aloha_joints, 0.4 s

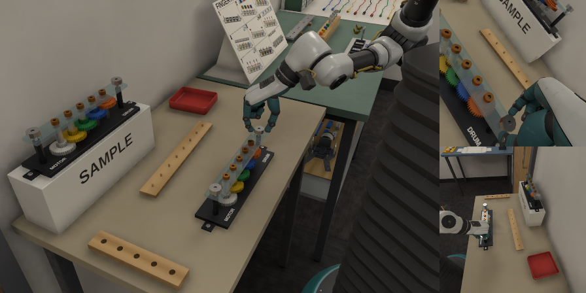R joints -26 22 125 -6 -69 45, 307 -347 91, 0 0 -100, 87 -49 0, 16, tips 16 24 124, 15 66 126, 7 44 73, -10 40 66, -21 40 60. Torso joints 450. Base. Camera 765 300 608, -38 -71 -59, -88 47 0
[-0.456, 0.386, 2.179, -0.102, -1.212, 0.786, 0.16, 0.016, 0.024, 0.124, 0.015, 0.066, 0.126, 0.007, 0.044, 0.073, -0.010, 0.040, 0.066, -0.021, 0.040, 0.060, 0.450, 0.000, 0.000, 0.000]

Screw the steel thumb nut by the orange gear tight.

[-0.457, 0.386, 2.177, -0.103, -1.209, 0.787, 0.08, -0.003, 0.031, 0.125, 0.032, 0.060, 0.126, 0.007, 0.044, 0.073, -0.010, 0.040, 0.066, -0.021, 0.040, 0.060, 0.450, 0.000, 0.000, 0.000]
